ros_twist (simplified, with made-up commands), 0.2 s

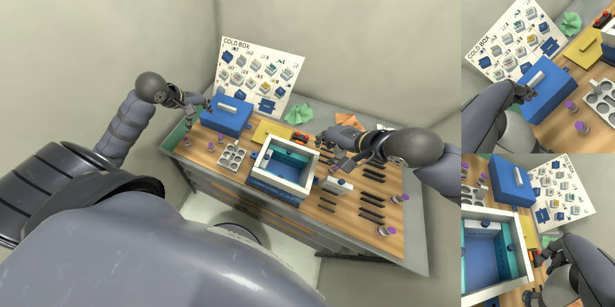R 472 -114 242, 10 -8 -99, 68 73 1, 30, tips 15 16 125, 15 78 126, 7 43 74, -10 40 66, -22 39 60. L 421 318 225, 0 0 -100, -98 17 0, 96, tips 15 12 123, 21 -106 124, 4 -106 125, -13 -107 122, -28 -104 102. Base. Camera 109 30 684, 44 23 -87, 45 -89 0

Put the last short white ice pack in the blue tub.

right_twist: {linear: {x: 0.024, y: -0.201, z: -0.027}, angular: {x: -0.17, y: -0.18, z: 0.67}}
right_gripper: {position: 0.030}
right_thumb: {thumb_x: 0.000, thumb_y: 0.000, thumb_z: 0.000}
right_index: {index_x: 0.000, index_y: 0.000, index_z: 0.000}
right_middle: {middle_x: 0.000, middle_y: 0.000, middle_z: 0.000}
right_ring: {ring_x: 0.000, ring_y: 0.000, ring_z: 0.000}
right_little: {little_x: 0.000, little_y: 0.000, little_z: 0.000}
left_twist: {linear: {x: 0.000, y: 0.000, z: 0.000}, angular: {x: 0.00, y: 0.00, z: 0.00}}
left_gripper: {position: 0.096}
left_thumb: {thumb_x: 0.000, thumb_y: 0.000, thumb_z: 0.000}
left_index: {index_x: 0.000, index_y: 0.000, index_z: 0.000}
left_middle: {middle_x: 0.000, middle_y: 0.000, middle_z: 0.000}
left_ring: {ring_x: 0.000, ring_y: 0.000, ring_z: 0.000}
left_little: {little_x: 0.000, little_y: 0.000, little_z: 0.000}
cmd_vel: {linear: {x: 0.000, y: 0.000}, angular: {z: 0.00}}
